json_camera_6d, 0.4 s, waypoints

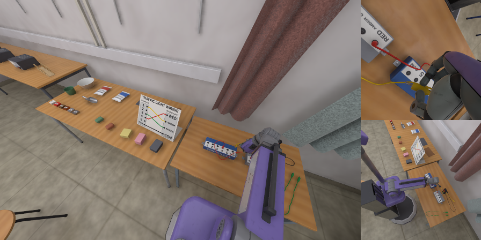R 443 168 832, 4 -10 99, -38 92 11, 0, tips 17 36 104, 19 58 104, 7 33 76, -8 29 69, -17 31 61. Base. Head 23 49. Camera 926, 0 -66 -75
{"arm": {"position": [0.443, 0.168, 0.832], "rotation": [0.925, 0.381, 0.001, -0.379, 0.919, 0.109], "gripper": 0.000, "thumb": [0.017, 0.036, 0.104], "index": [0.019, 0.058, 0.104], "middle": [0.007, 0.033, 0.076], "ring": [-0.008, 0.029, 0.069], "little": [-0.017, 0.031, 0.061]}, "base": [0.000, 0.000, 0.000], "head": [0.401, 0.849]}

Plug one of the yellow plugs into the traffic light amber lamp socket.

{"arm": {"position": [0.488, 0.199, 0.805], "rotation": [0.691, 0.712, 0.128, -0.721, 0.667, 0.187], "gripper": 0.000, "thumb": [0.017, 0.037, 0.103], "index": [0.020, 0.054, 0.102], "middle": [0.007, 0.033, 0.076], "ring": [-0.008, 0.029, 0.068], "little": [-0.017, 0.031, 0.062]}, "base": [0.000, 0.000, 0.000], "head": [0.399, 0.849]}
